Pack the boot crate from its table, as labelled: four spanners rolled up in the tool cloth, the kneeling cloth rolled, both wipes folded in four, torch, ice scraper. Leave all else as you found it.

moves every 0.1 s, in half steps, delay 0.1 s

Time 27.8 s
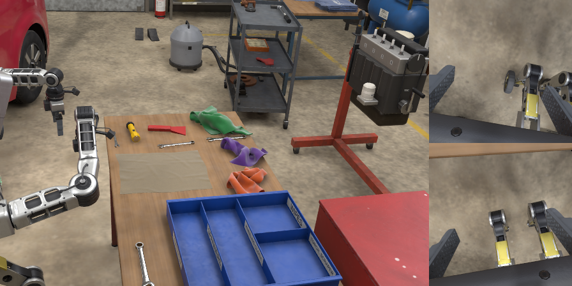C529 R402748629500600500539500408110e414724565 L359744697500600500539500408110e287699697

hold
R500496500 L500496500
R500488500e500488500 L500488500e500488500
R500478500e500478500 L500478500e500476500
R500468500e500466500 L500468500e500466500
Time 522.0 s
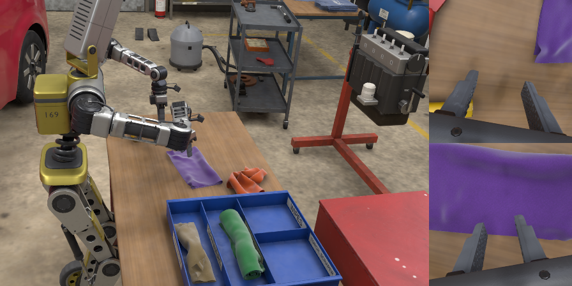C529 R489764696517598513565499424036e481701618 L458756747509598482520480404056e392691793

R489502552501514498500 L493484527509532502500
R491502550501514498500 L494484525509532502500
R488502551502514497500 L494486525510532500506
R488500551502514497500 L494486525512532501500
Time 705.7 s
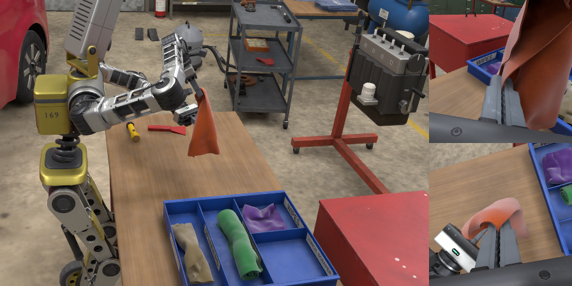C529 R499686669550586504516496401003e474654596 L507722676572520434432500426002e426721770

R498504499512514501500 L479486532511506513500
R498504499510514503500 L479486532511506513500
R498504499510514503500 L476486532510506510500
R497502500510514503500 L476486532510506510500
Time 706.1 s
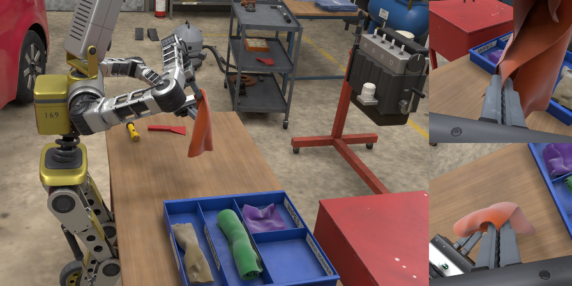C529 R499687669550586506505504400003e475655595 L503719683567530433429500429002e424706778

R497502500512514501500 L478484531509506512500
R496504499513516502500 L483482527510506510500
R496506499514520505500 L485482524510506510500
R497506500515520506500 L486484519512506511500
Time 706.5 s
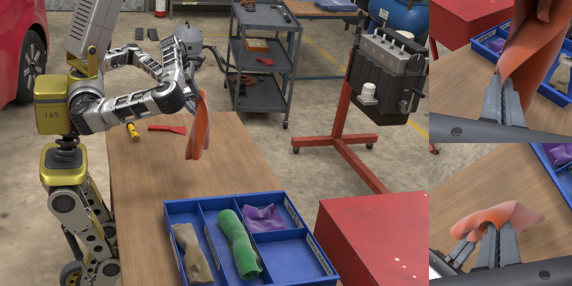C529 R498688669549587508494513401003e475656594 L498716690562540433427500432002e421693784

R497506500515520506500 L489484519512506511500
R497504500515520506500e499500492 L489484519511506508500
R497504500515522506500 L487484521511504508500
R497504500516522505500 L486484522510504510500
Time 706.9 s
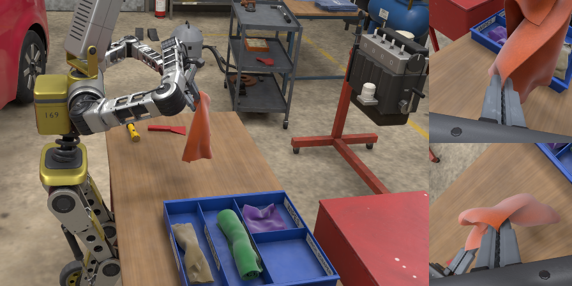C529 R497689669547588511478523405003e475657593 L496712694557549434424500435002e418684785

R497506500514520505500 L489484522510506510500
R497506500514520505500 L489484522510506510500e490478503
R497506500515522506500 L486482522510506510500
R496504499516522505500 L485482521511504508500
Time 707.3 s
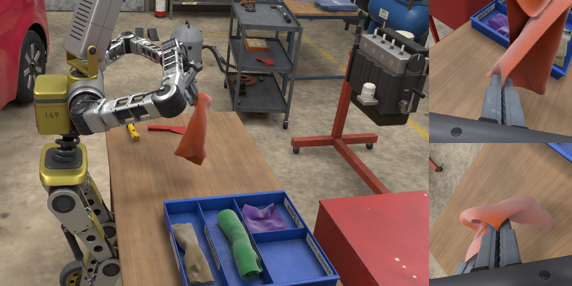C529 R497690669545588513463532413003e475658592 L493709699551558436422500438002e416680786

R496504499515520506500 L486484519511504508500
R497506500514520505500 L488486516515508503500
R499508502512520507500 L490486510520510497500
R498506499511518505500 L490486507522512494500
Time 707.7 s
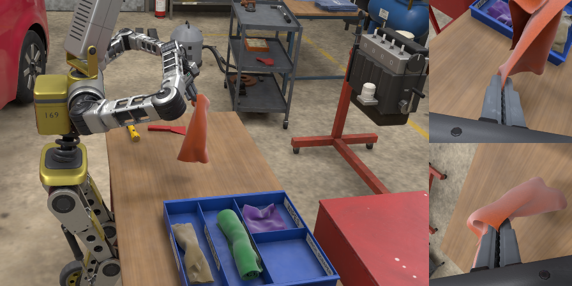C529 R496691669544588516449540424003e475659590 L491705703545566440419503442002e415677786

R498506499512518507500 L490486507522512494500
R497506500512520507500 L491486508520512493500
R497506500512520507500 L493486510520512493500
R497506500511518505500 L493486510520512493500
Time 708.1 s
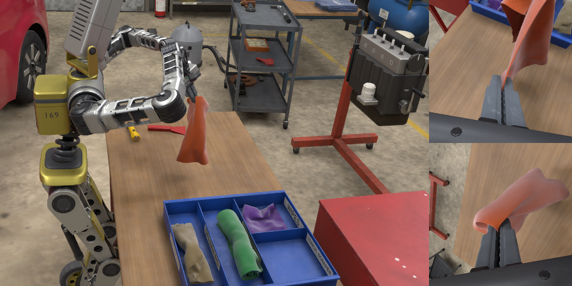C529 R495692669542589518437543435003e476661589 L489702704544572447415516450002e415674786

R497506500511518505500 L491486508520510493500
R497506500511520508500 L491486508522510494500
R499504502511520508500e499498494 L491484508522512494500
R500506500511520505500 L493484510519512494500
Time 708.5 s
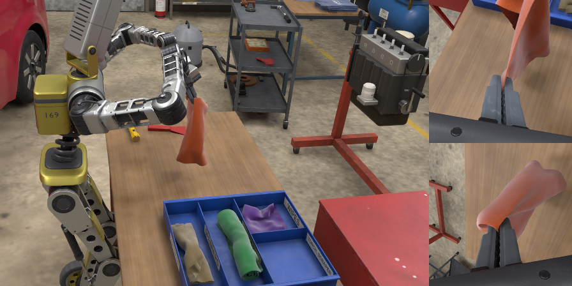C529 R495694670540589521427545449003e476662589 L487699706544578455412528461002e416671785

R498506499511520505500 L493484510519512494500
R498508499512520507500 L492484511520510493500
R498506499511518505500 L493486510520510493500
R500504497505512504500 L495492506512506497500
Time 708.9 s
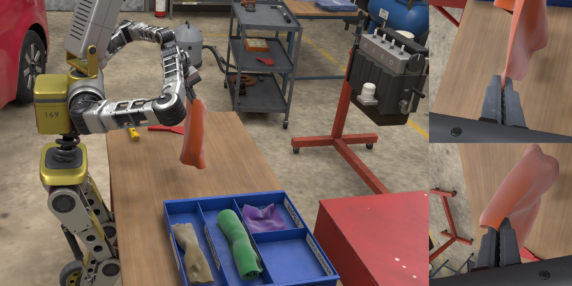C529 R494695670539589524419546464003e476663587 L485696708545581463411537473002e417667783

hold
L499498504500500500500
hold
hold
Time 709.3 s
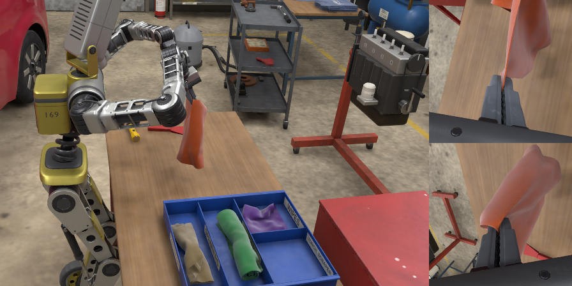C529 R494695671539589524417545467003e476663587 L485696708545582465411539477002e417666783

hold
hold
R502502497498500499509
hold
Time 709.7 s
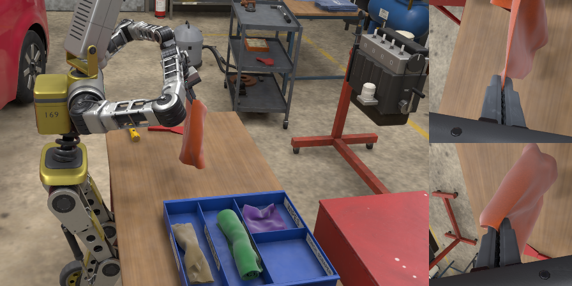C529 R494695671539589524417545467003e476663587 L485696708545582466411539477002e417666783

R501500498499500502509
R500500497
R502500494498502499500
R504500488
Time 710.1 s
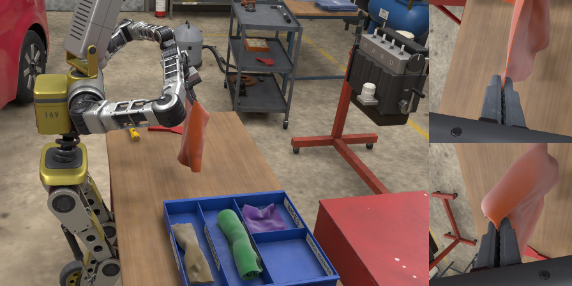C529 R494695670539589523417545467003e476663587 L485695708545582465411539476002e417666783

R503500485500504500500
R502500484
R502500484499504502500
R503500482
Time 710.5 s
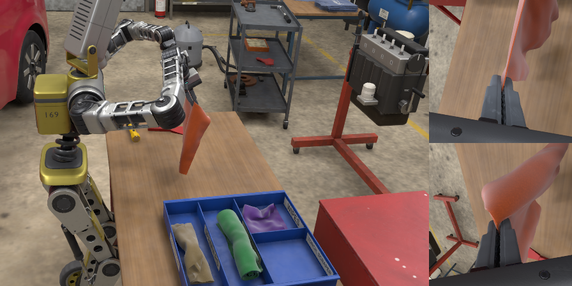C529 R495695667540589523416545469003e475664585 L485695708545582465411539476002e417666783

R505500484497504500500
R506502482
R506502482498504499500
R506502482498506499500
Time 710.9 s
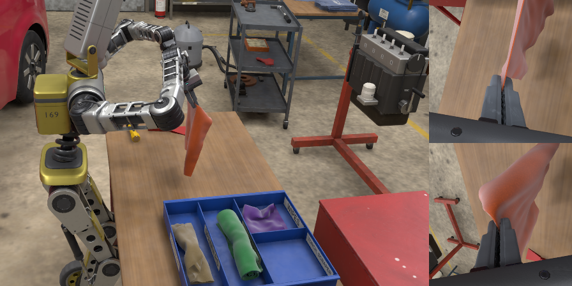C529 R495695664540589522416545470003e474664583 L485695708545582465411539476002e417666783

R506500482
R504500481497504500500
R504500481497504500500
R504502481497504500500
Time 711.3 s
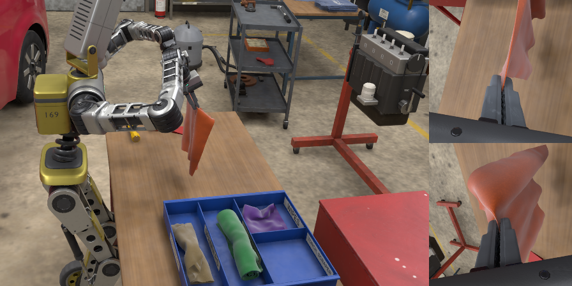C529 R496695661540589520415545472003e474664581 L485695708545582465411539476002e417666783

hold
R503502492
hold
hold
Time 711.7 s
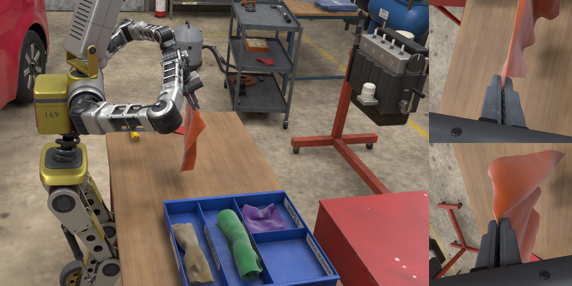C529 R496695660540589520415544473003e473665579 L485695708545582465411539476002e417666783

hold
hold
hold
hold
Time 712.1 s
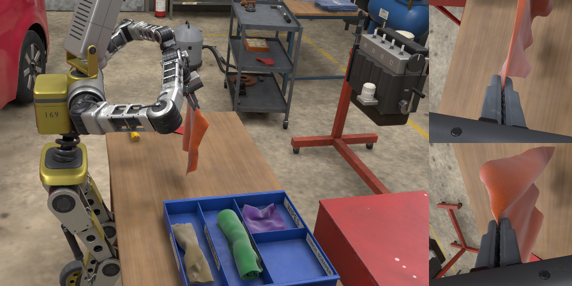C529 R496695660540589520415544473003e473665579 L485695708545582465411539476002e417666783

hold
hold
hold
hold
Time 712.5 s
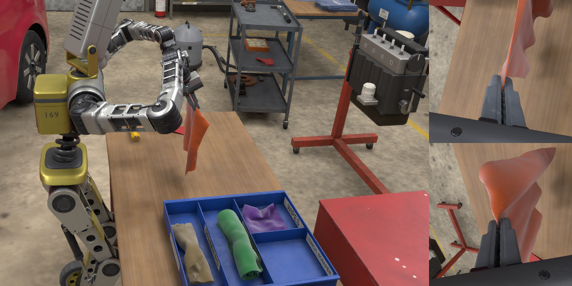C529 R496695660540589520415544473003e473665579 L485695708545582465411539476002e417666783

hold
hold
hold
hold
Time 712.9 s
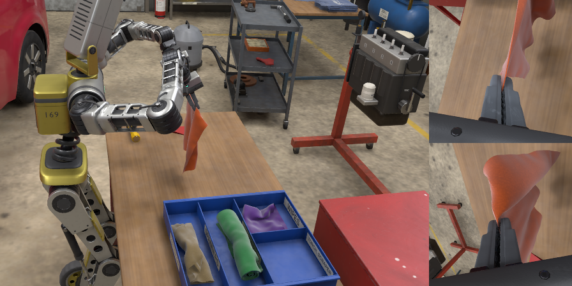C529 R496695660540589520415544473003e473665579 L485695708545582465411539476002e417666783

hold
hold
hold
hold
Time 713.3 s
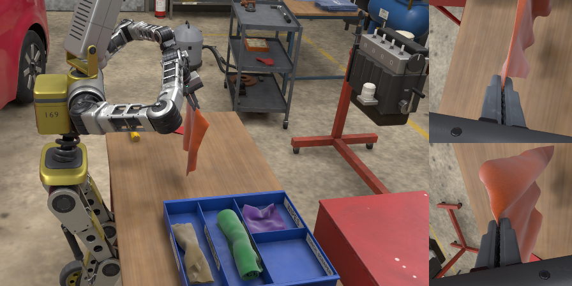C529 R496695660540589520415544473003e473665579 L485695708545582465411539476002e417666783

hold
hold
hold
hold
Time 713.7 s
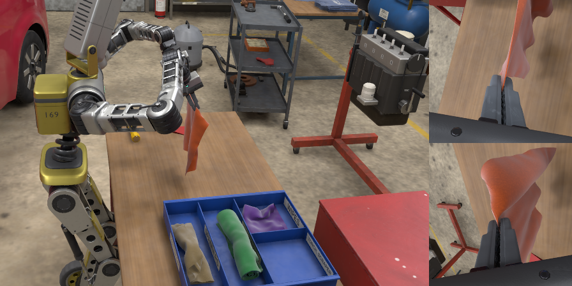C529 R496695660540589520415544473003e473665579 L485695708545582465411539476002e417666783

hold
hold
hold
hold
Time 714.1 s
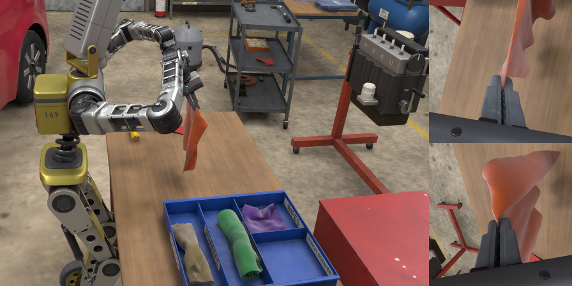C529 R496695660540589520415544473003e473665579 L485695708545582465411539476002e417666783

R503500490500502500500
R505500484500504500500
R505500479
R504500481499504502500
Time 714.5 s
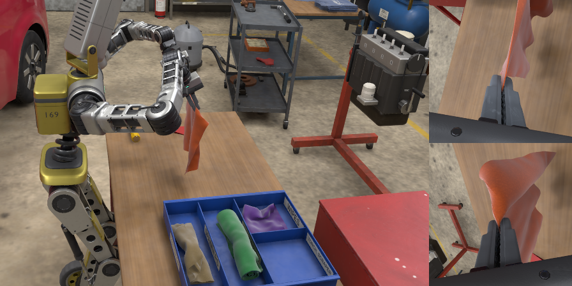C529 R497695658541589520414545474003e473665578 L485695708545582465411539476002e417666783

R504500481
R506500482
R506502482500502500500
R505500479
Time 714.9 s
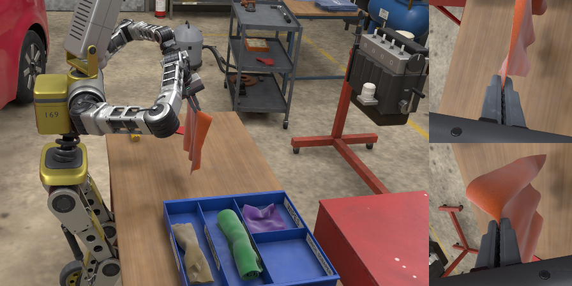C529 R497695655540590520414544475003e471666575 L485695708545582465411539476002e417666783

R505500479500504500500
R506500482
hold
hold
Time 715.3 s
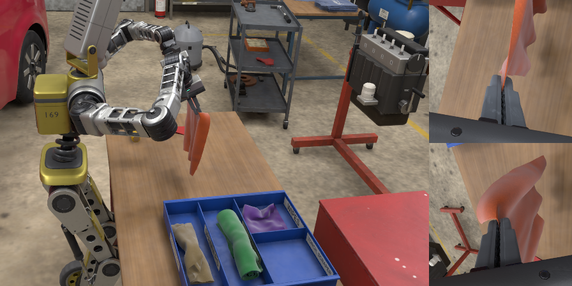C529 R498695652540589520413544477003e470667572 L485695708545582465411539476002e417666783

R502500497
hold
hold
hold
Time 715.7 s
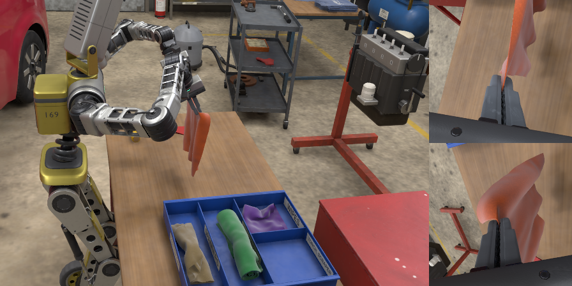C529 R498695652540589520413544477003e470667572 L485695708545582465411539476002e417666783

hold
hold
hold
hold
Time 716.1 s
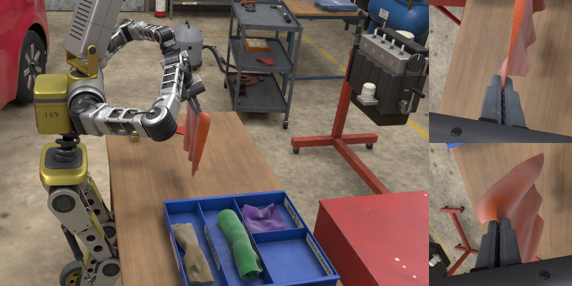C529 R498695652540589520413544477003e470667572 L485695708545582465411539476002e417666783

hold
hold
hold
hold
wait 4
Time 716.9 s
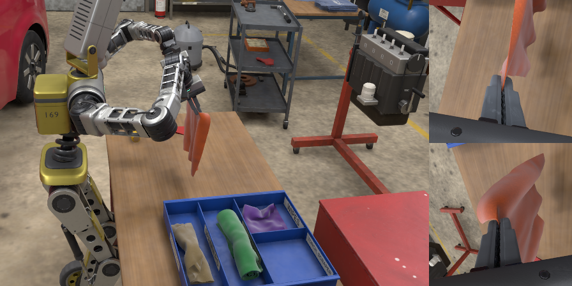C529 R498695652540589520413544477003e470667572 L485695708545582465411539476002e417666783

hold
hold
R501500498498500499490
R500500500
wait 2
R501500498
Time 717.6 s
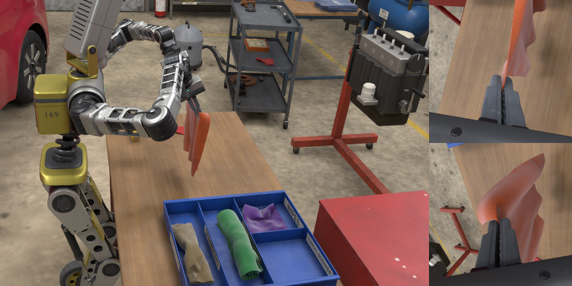C529 R498695652540589520413544477002e470667572 L485695708545582465411539476002e417666783

hold
hold
R496508502 L494506505507498500500
R490514507497502500500 L488512509514496501500
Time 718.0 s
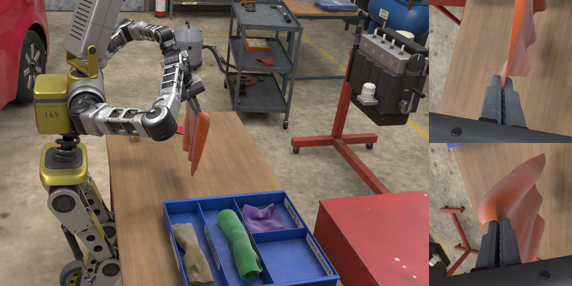C529 R498695652540589519413544477002e470667572 L485695708545582465411539476002e417666783

R486518509e503494510 L487514511516496502500
R486518509497502500500 L486514512516494502500
R486518509 L485514511518494503500e499480494
R487518508496500502500 L485512511519496501500
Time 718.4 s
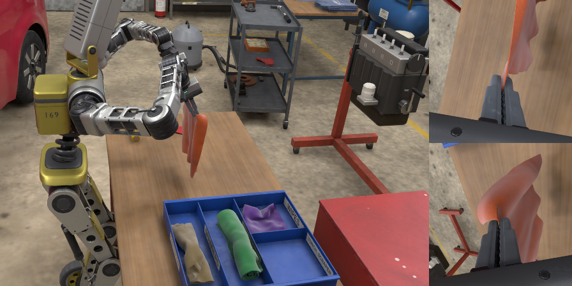C529 R496699654540590518413544477002e471667574 L483698710545586475411540477002e417664782

R487518508 L485512511516496502500
R486518509497502500500 L487514511516496502500
R484518508497502500500 L487514511513496502500
R485520507 L486516509512496504500
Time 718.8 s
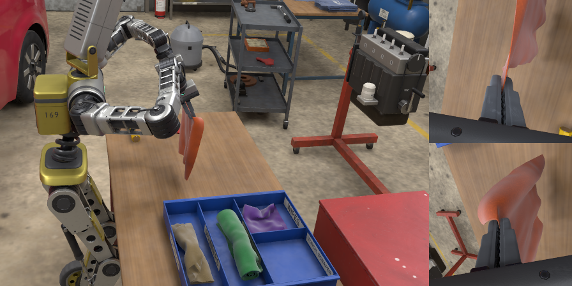C529 R493702656540590516413543477002e472667576 L480701712545588488412542480002e418661780

R486520505 L487518508510494503500
R486522505499500502500 L487518508510494503500
R486522505 L488518509510496503500
R488522506497498500500 L488518509510496503500
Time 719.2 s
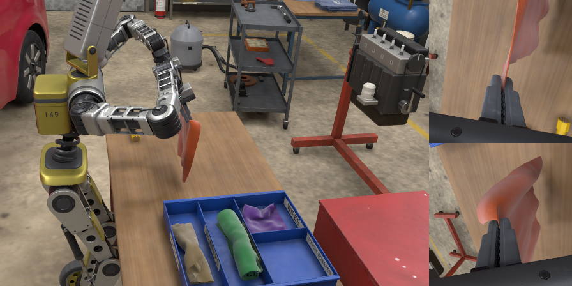C529 R490707657539591515412542477002e473668578 L477705714544590497412542480002e419660779

R487522508e520552520 L487518508509496504500
R486520505e529600531 L487518508509496504500
R489520502497500500500e525604533 L487520508510496503500
R490518503e515580531 L487518508510496503500
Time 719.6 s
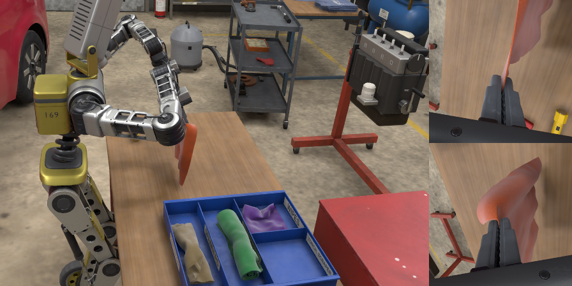C529 R487711659539591515412541475002e477679582 L474708716541591504411541480002e420659779

R493512502e507546518 L491510506506496502500
hold
hold
hold
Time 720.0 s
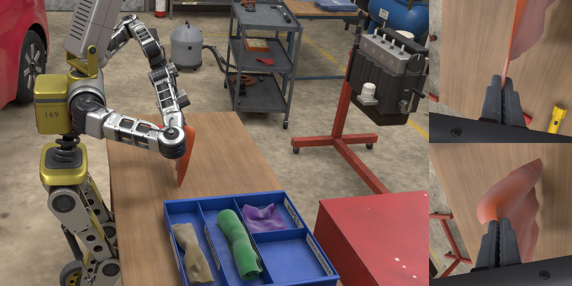C529 R485714659539591514412541475002e479690586 L473711717540591509411541480002e421659778

R500500500 L500500500
hold
hold
R504510501 L504510501
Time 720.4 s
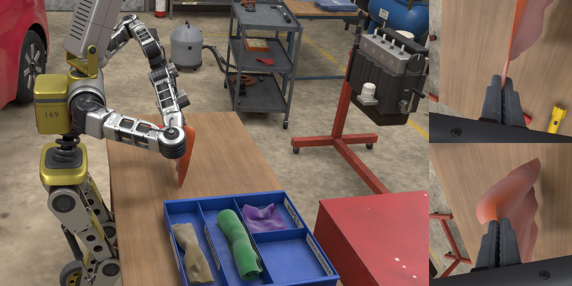C529 R485714659539591514412541475002e479690586 L472711717540591509411541480002e422659778

R509522502499502502500 L507522500
R512526501 L512528501500500503500
R510526503498502499500 L512528504
R516526505 L519526504
